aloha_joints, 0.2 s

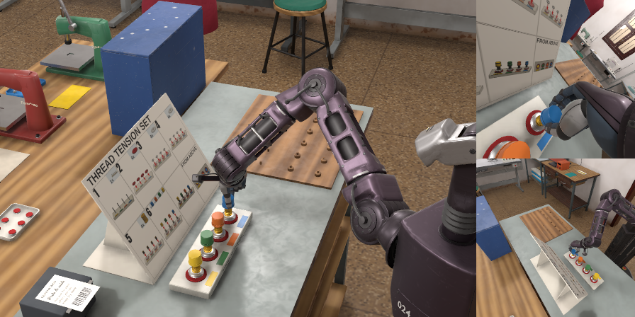R joints 26 126 -67 111 77 -68 130, 150 -600 84, 0 0 -100, -59 -81 0, 24, tips 10 21 104, 20 57 105, 4 56 104, -8 34 48, -18 35 43. Torso joints 606. Base. Camera 860 538 1127, -45 -69 -57, -83 56 -2
[0.450, 2.201, -1.178, 1.933, 1.342, -1.179, 2.260, 0.29, 0.010, 0.021, 0.104, 0.020, 0.057, 0.105, 0.004, 0.056, 0.104, -0.008, 0.034, 0.048, -0.018, 0.035, 0.043, 0.606, 0.000, 0.000, 0.000]

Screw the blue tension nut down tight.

[0.445, 2.195, -1.170, 1.928, 1.339, -1.184, 2.271, 0.42, 0.010, 0.013, 0.104, 0.020, 0.065, 0.105, 0.004, 0.064, 0.104, -0.008, 0.034, 0.048, -0.018, 0.034, 0.044, 0.606, 0.000, 0.000, 0.000]
